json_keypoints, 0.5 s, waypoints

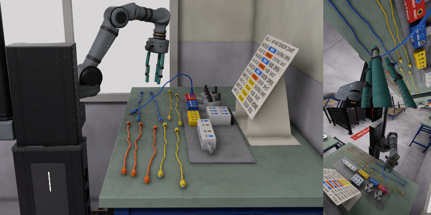R 365 -395 1001, -6 13 -99, 20 -97 -14, 52. Base. Camera -1540 -414 1444, 96 -1 -29, -1 -100 -1
{"arm": {"points": [371.9, -410.4, 1119.3, 357.5, -360.3, 1005.5, 371.7, -429.7, 995.6]}, "base": [0.0, 0.0, 0.000]}

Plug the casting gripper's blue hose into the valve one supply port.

{"arm": {"points": [314.9, -390.3, 1069.5, 284.3, -304.4, 983.7, 303.6, -363.3, 947.8]}, "base": [0.1, 0.0, 0.000]}
